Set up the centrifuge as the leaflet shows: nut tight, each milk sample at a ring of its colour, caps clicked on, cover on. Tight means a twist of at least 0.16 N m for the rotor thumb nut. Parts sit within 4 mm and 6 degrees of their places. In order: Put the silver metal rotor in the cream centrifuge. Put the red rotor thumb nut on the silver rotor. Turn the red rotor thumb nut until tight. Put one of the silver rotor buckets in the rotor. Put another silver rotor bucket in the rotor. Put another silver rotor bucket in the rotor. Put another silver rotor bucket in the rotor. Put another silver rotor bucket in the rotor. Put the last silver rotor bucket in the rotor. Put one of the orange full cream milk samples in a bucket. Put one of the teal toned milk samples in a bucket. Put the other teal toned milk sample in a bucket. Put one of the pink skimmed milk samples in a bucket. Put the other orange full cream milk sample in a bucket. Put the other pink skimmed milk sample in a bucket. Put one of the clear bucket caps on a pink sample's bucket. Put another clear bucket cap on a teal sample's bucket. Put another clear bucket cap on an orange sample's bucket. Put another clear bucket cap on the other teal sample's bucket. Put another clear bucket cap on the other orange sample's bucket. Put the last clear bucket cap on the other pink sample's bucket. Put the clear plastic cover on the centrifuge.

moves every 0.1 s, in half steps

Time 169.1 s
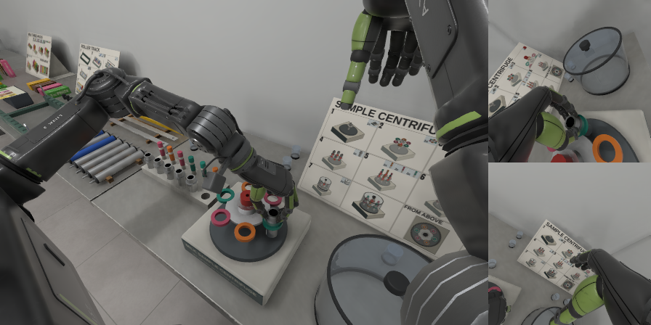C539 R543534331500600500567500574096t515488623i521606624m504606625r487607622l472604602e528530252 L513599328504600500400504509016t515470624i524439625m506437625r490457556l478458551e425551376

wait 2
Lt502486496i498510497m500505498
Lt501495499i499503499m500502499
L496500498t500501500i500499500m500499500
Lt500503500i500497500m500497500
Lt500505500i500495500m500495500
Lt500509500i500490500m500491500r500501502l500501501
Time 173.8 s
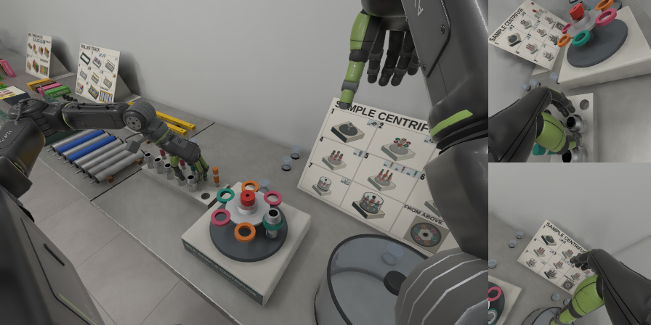C539 R543533331500600500567500574096t515488623i521606624m504606625r487607622l472604602e528531252 L457619380500600500400500509035t515478624i523428625m506428625r490460566l479461560e358573390

hold
L502498498
hold
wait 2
Lt500496500i500505500m500504500
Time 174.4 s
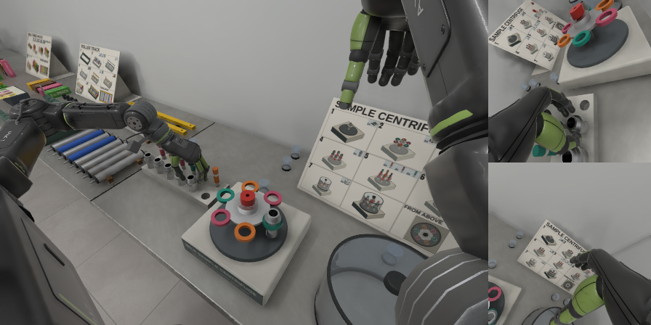C539 R543534331500600500567500574096t515488623i521606624m504606625r487607622l472604602e528531252 L457619380500600500400500509035t515478624i523428625m506428625r490460566l479461560e358573390

hold
Lt500496500i500505500m500504500
Lt500496500i500505500m500504500
Li500505500m500504500
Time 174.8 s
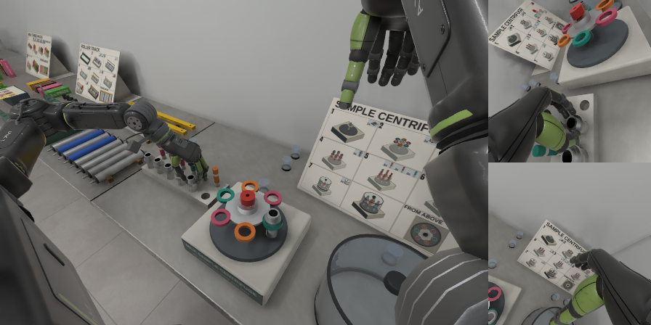C539 R543533331500600500567500574096t515488623i521606624m504606625r487607622l472604602e528531252 L457619380500600500400500509025t516474624i523434625m506433625r490460566l479461560e358573390

Lt499496500i500505500m500504500
Lt499499500i500505500m500504500
Lt500501500i500500499m500504501
Li500499500m500504501
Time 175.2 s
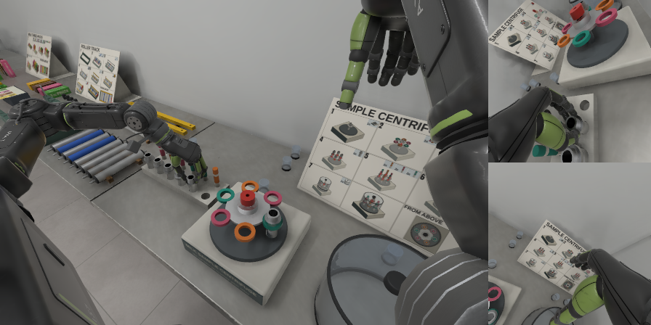C539 R543533331500600500567500574096t515488623i521606624m504606625r487607622l472604602e528531252 L457619380500600500400500509021t515473625i524438626m506438625r490460566l479461560e358573390

Lm500505500
Lt500494499i500502500m500501499
Lt501486497i499507498m500503498r500500498l500499498
Lt501480494i499509497m500506496r500500497l500500497
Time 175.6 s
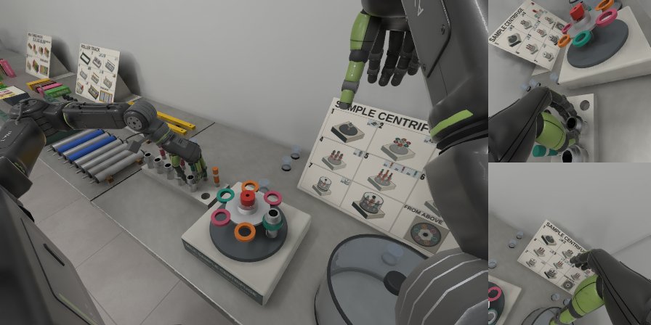C539 R543534331500600500567500574096t515488623i521606624m504606625r487607622l472604602e528531252 L457619380500600500400500509020t515473624i524437626m506439625r490460566l479461560e358573390

Lt501486496i499507498m500506497l501500497
L500496498t501486496i499508498m500507497r500500497l501500497
L500486498r500500497
L500476498t501485496l500500498e500486500
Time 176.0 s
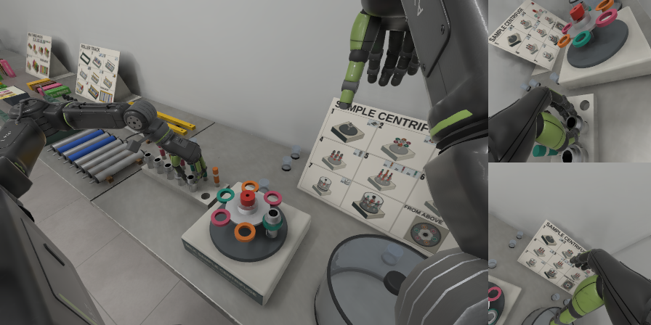C539 R543534331500600500567500574096t515488623i521606624m504606625r487607622l472604602e528531252 L457618380500600500400500509017t515471624i524438625m507439625r491460562l480461556e358573390

L498470498m499508497r500500497l500500498
L500466498t501484496i498508497l500500498
L500464498t501482495i498509497m499509497r500500497l500499498
L500456496t502480494i498510496m500509496r500499498l500499498
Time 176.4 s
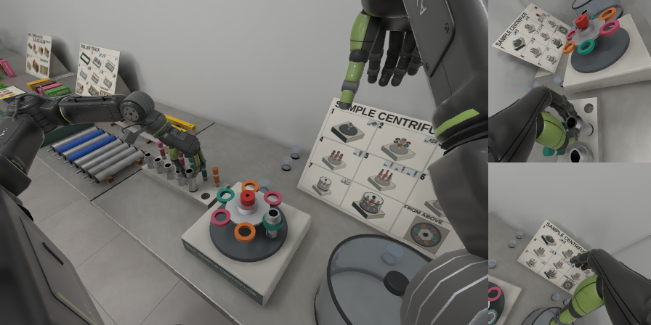C539 R543534331500600500567500574096t515488623i521606624m504606625r487607622l472604602e528530252 L457613380500600500400500509017t515471624i524438625m506440625r491460559l479461553e359570390

L500444496
L500428496r499499499l500499499
L500412496r499499499
L502400494e518460499
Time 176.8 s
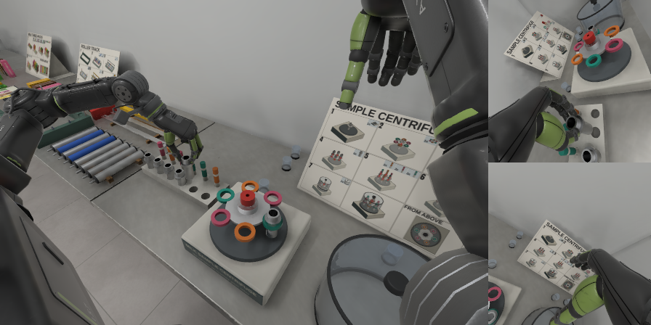C539 R543534331500600500567500574096t515488623i521606624m504606625r487607622l472604602e528530252 L457597379500600500400500509017t515471624i524438625m506440625r490459557l479459552e360565390

L513400487
L529408480i498510497r500499499l500499499
L554430467500500500500
L575456453500500498500e580458501
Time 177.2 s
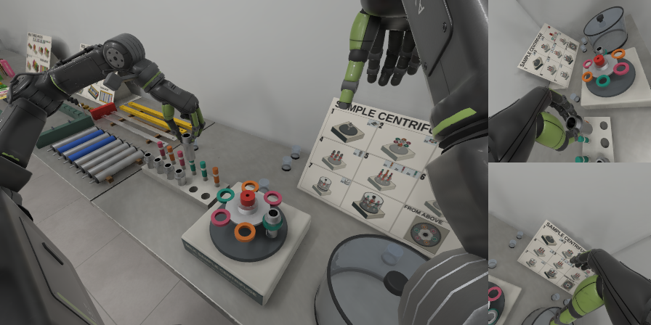C539 R543533331500600500567500574096t515488623i521606624m504606625r487607622l472604602e528530252 L462580377500600500400500509017t515471624i524438625m506440625r490458557l478458551e370556390

L589478446
L591490444
L587496442500500498500e587474488
L584496441500500496500
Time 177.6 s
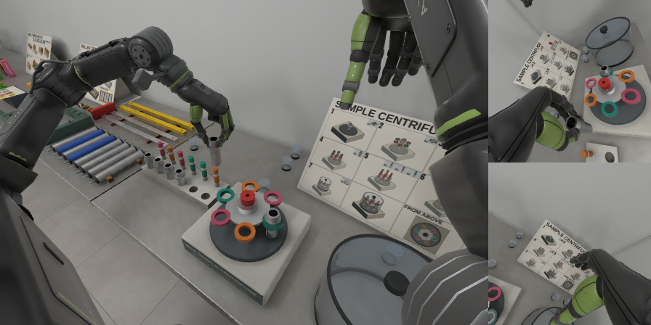C539 R543534331500600500567500574096t515488623i521606624m504606625r487607622l472604602e528530252 L483576364501600499400501509017t515471624i524438625m506440625r490458556l478458551e389549389

L586496440
L589500442502500496500
L589500444e586484466
L583500447500500496500
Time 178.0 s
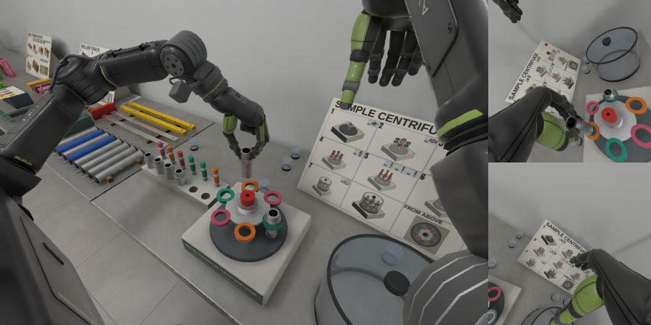C539 R543534331500600500567500574096t515488623i521606624m504606625r487607622l472604602e528530251 L503576352502600500400502509017t515471624i524438625m506440625r490458556l478458551e409545383

L569502454
L554510463
L531520480
L510530493
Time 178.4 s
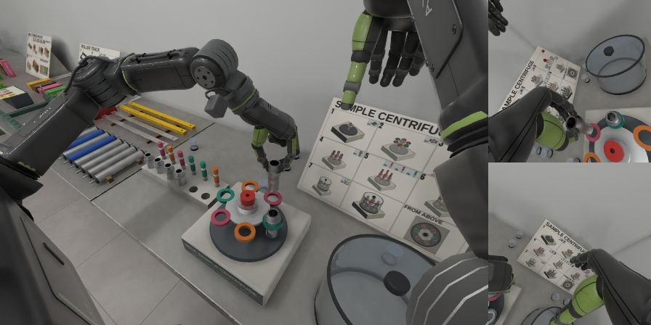C539 R543534331500600500567500574096t515488623i521606624m504606625r487607622l472604602e528530251 L515579344503600500401503509017t515471624i524438625m506440625r490458556l478458551e421546377

L498528502e496508504
L496520502
L498512500500500498500
L498512498
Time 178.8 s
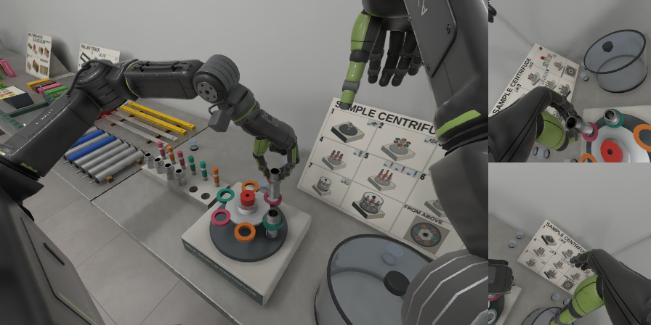C539 R543534331500600500567500574096t515488623i521606624m504606625r487607622l472604602e528530252 L515584344504600500401504509017t515471624i524438625m506440625r490458556l478458551e420547378

L498506500
hold
hold
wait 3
L494496500
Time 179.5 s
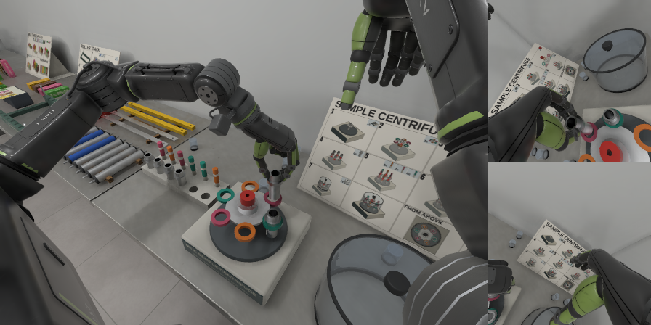C539 R543534331500600500567500574096t515488623i521606624m504606625r487607622l472604602e528530252 L516585344504600500401504509017t515471624i524438625m506440625r490458556l478458551e420548378

hold
hold
L496498500
hold
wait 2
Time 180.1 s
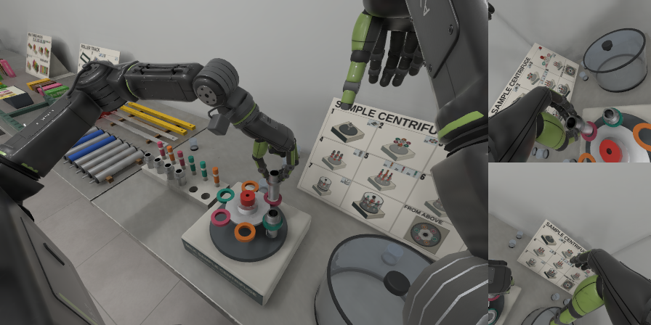C539 R543534331500600500567500574096t515488623i521606624m504606625r487607622l472604602e528530252 L515585344504600500401504509017t515471624i524438625m506440625r490458556l478458551e420548378

L498498502500498502500
L498500502
L498500502500500502500
hold
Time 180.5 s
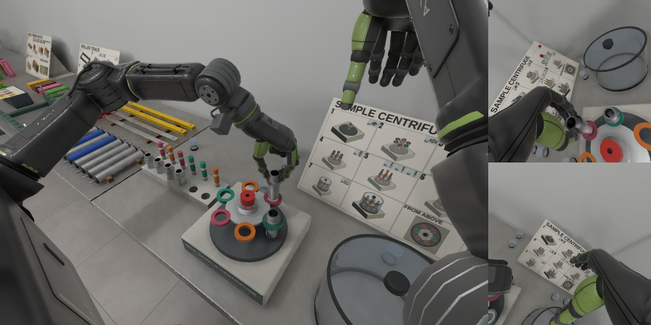C539 R543534331500600500567500574096t515488623i521606624m504606625r487607622l472604602e528530252 L515586345503600500400503509017t515471624i524438625m506440625r490458556l478458551e420548378

L496500502500500502500
L498502502500500504500
L498504500
L498506500
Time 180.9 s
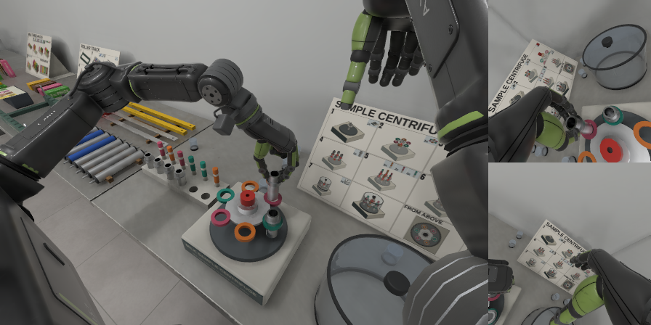C539 R543534331500600500567500574096t515488623i521606624m504606625r487607622l472604602e528530252 L515586345501600500400501509017t515471624i524438625m506440625r490458556l478458551e421548378

L498508500
L496506500
L496506500
hold
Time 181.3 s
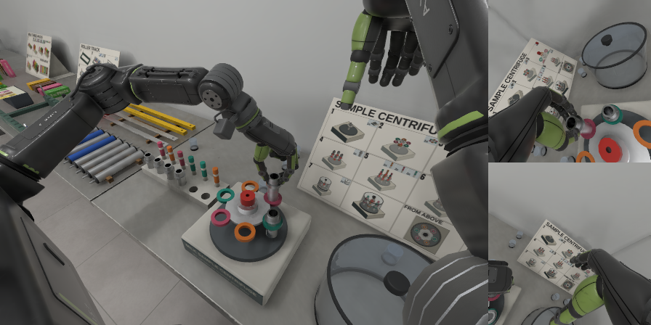C539 R543534331500600500567500574096t515488623i521606624m504606625r487607622l472604602e528530252 L515589345501600500400501509017t515471624i524438625m506440625r490458556l478458551e421549378

hold
hold
L496506498
L496516498
L496524500
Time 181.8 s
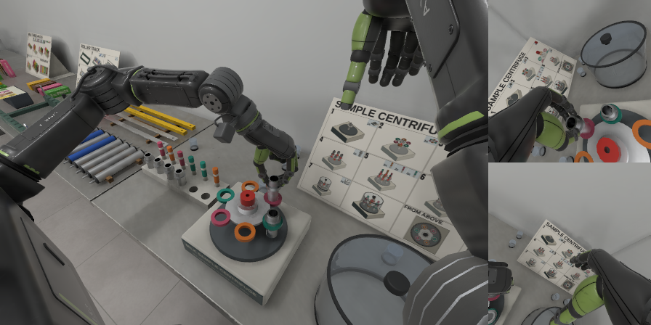C539 R543534331500600500567500574096t515488623i521606624m504606625r487607622l472604602e528530252 L515590345501600500400501509017t515471624i524438625m506440625r490458556l478458551e421550379

L496528500t501481494r500499499
L496528500
L496526500
L496518500
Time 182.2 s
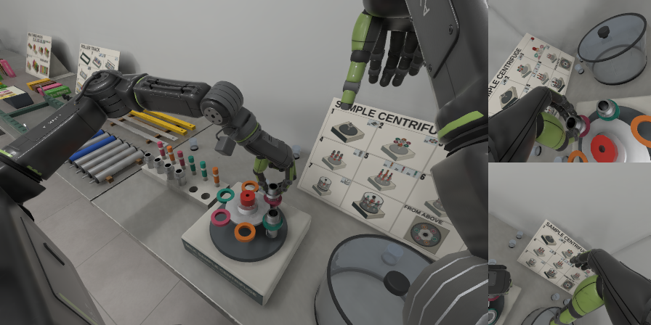C539 R543534331500600500567500574096t515488623i521606624m504606625r487607622l472604602e528530252 L515597345501600500400501509017t515471624i524438625m506440625r490457556l478458551e421553380

L498512500
L498508500
L498506498
L496502498
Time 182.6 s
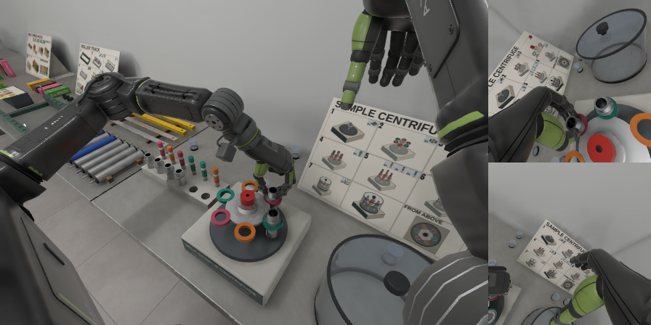C539 R543534331500600500567500574096t515488623i521606624m504606625r487607622l472604602e528530252 L515599345501600500400501509017t514471624i524438625m506440625r490457556l478458550e421554380

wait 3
L498500500t501490497i499505498m500504498
Lt501500500i500501500m500501500
Lt500502500i500498500m500498500
Lt500504500i500496500m500496500
Lt500508500i500490500m500488500r500501502l500501501
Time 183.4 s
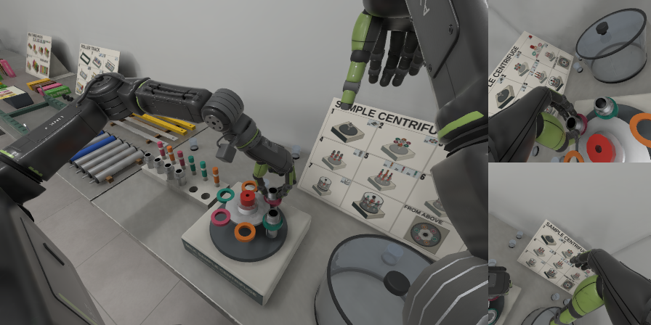C539 R543534331500600500567500574096t515488623i521606624m504606625r487607622l472604602e528530252 L515600345501600500400501509021t515473624i524437625m506439625r490457556l478458550e421554380

Lm500487500r500502506l500502505
Lt500503500i500494500m500487501r500501505l500501504
Lm500496500r500501503l501502504
Lm500501500r500501505l501501504
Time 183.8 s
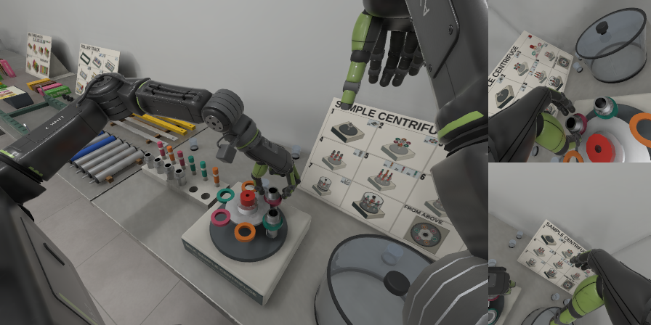C539 R543534331500600500567500574096t515488623i521606624m504606625r487607622l472604602e528530252 L515600345501600500400501509038t515480624i524428625m506425625r490459561l478460555e421554380

Lm500503500
L496490500r500500504l500500503
L498478500
L498460500l500500501e498480494
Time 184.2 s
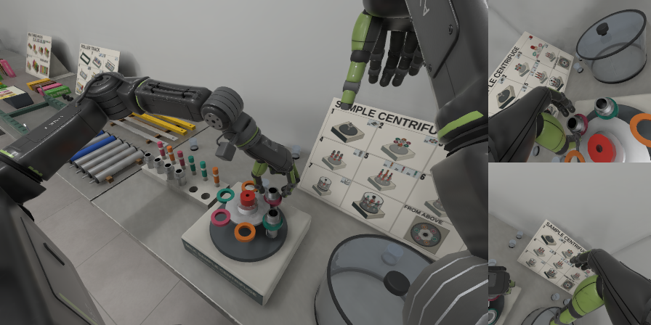C539 R543534331500600500567500574096t515488623i521606624m504606625r487607622l472604602e528530252 L515598345501600500400501509036t515479624i524428625m506427625r490460565l479461559e421554380

L496446498l500500501
L479444509
L450458527
L427474545e428494533
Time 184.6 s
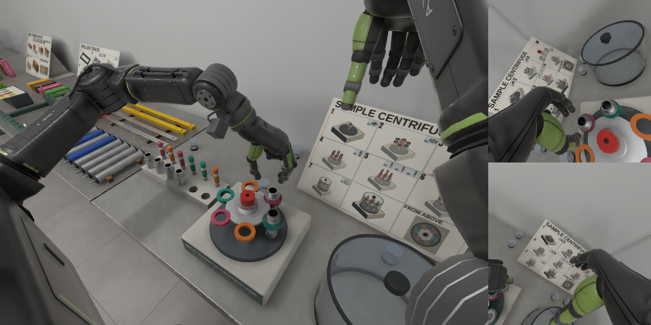C539 R543534331500600500567500574096t515488623i521606624m504606625r487607622l472604602e528530252 L511588347501600500400501509036t515479624i524428625m506427625r490460566l479461560e417549381

L413488552
L409494554
L409496556
L407498556e405516524
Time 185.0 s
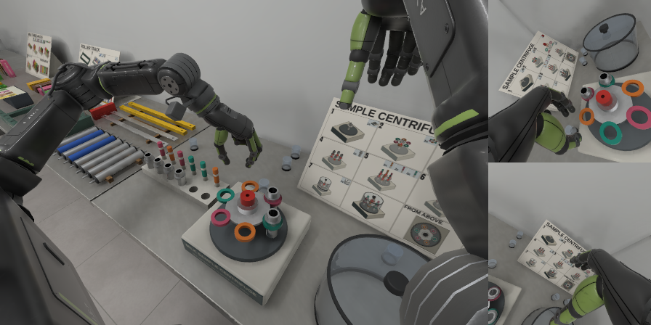C539 R543533331500600500567500574096t515488623i521606624m504606625r487607622l472604602e528530252 L495586358501600500400501509036t515479624i524428625m506427625r490460566l479461560e397551388

L405498554
L407498554
L407500554
L409500554e410522498
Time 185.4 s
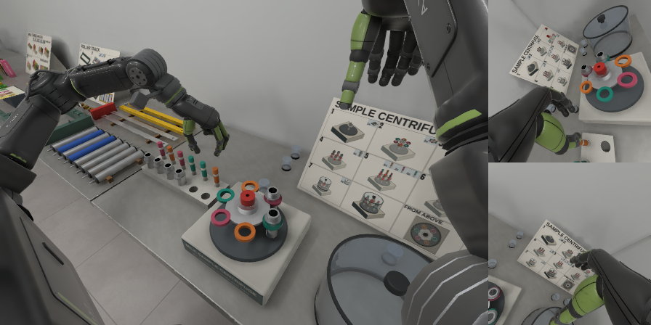C539 R543534331500600500567500574096t515488623i521606624m504606625r487607622l472604602e528530251 L472587371501600500400501509036t515479624i524428625m506427625r490460566l479461560e376556391

L409500554
L411504554500500502500
L411518552
L427542543
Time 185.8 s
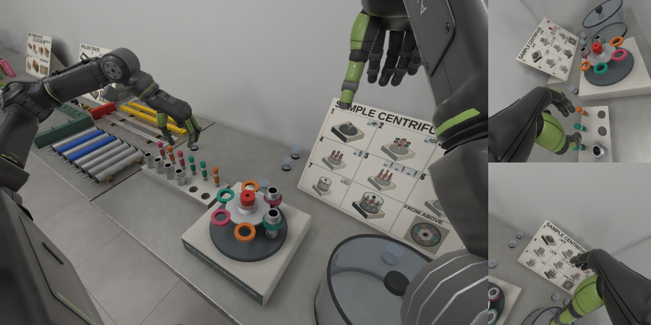C539 R543533331500600500567500574096t515488623i521606624m504606625r487607622l472604602e528530252 L453588383501600500400501509036t515479624i524428625m506427625r490460566l479461560e357563388

L452572527
L477584513
L492582503e482520493
L500568500
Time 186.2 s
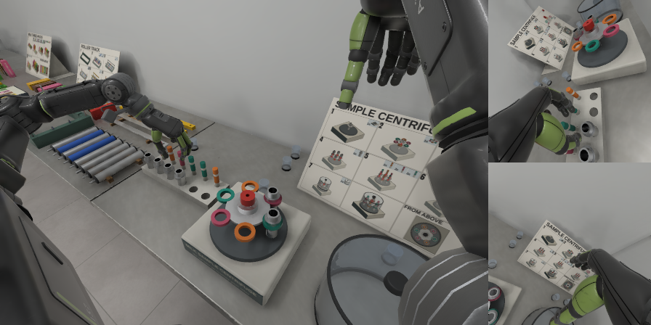C539 R543534331500600500567500574096t515488623i521606624m504606625r487607622l472604602e528530252 L446605387500600499400500509036t515479624i524428625m506427625r490460566l479461560e349569386

L502554498
L500542496
L500532498
L500526498
